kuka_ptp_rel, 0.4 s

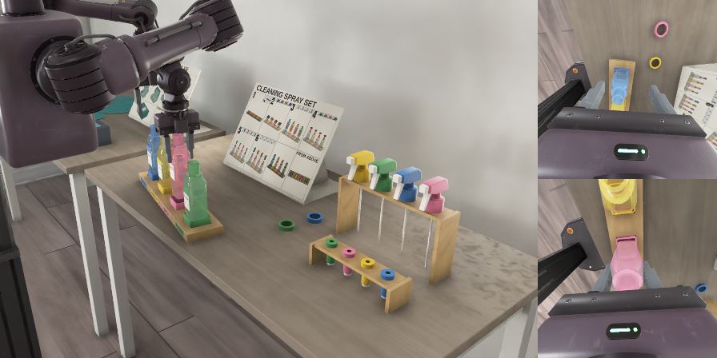R joints 104 -1 -109 93 -70 13 -75, 407 71 171, 0 -1 -100, 98 -19 0, 50. L joints 123 59 -126 100 -80 14 27, 477 347 236, 0 0 -100, 98 -17 0, 80. Torso joints 779. Base. Camera -231 -1124 679, 57 72 -40, 78 -62 0

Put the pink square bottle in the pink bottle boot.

R: PTP_REL {A1 -0.75, A2 -0.44, A3 -0.54, A4 -0.47, A5 0.48, A6 -0.62, A7 -0.02}
R: GRIP(39.7)
